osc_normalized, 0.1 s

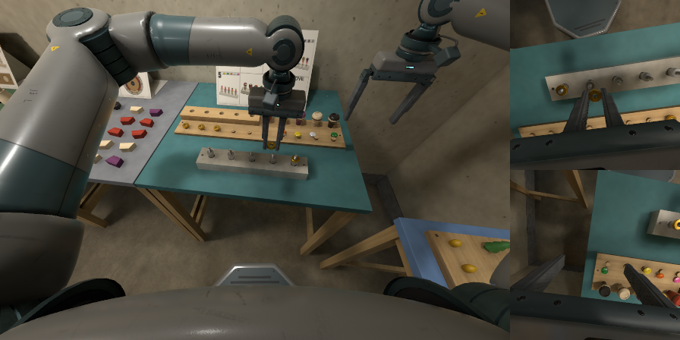R 567 -357 149, 0 1 -100, 13 99 1, 128. L 500 -54 99, 0 1 -100, 13 99 1, 26. Base. Camera 129 -3 471, 59 0 -80, 0 -100 0

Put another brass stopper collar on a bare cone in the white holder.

[0.000, 0.000, 0.000, 0.000, 0.000, 0.000, -1.00, -0.003, -0.003, -0.002, 0.000, 0.000, 0.000, 1.00, 0.000, 0.000, 0.000]
